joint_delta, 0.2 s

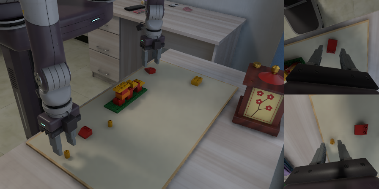R joints 15 32 49 95 -2 4 -14, 347 -269 58, 0 0 -100, -1 100 0, 37. L joints 30 9 79 92 -78 0 21, 250 300 59, 0 0 -100, 44 90 0, 53. Torso joints 742. Base. Camera 791 -567 583, -46 69 -57, 81 58 5

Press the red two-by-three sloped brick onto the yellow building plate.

L499504509487501500500500
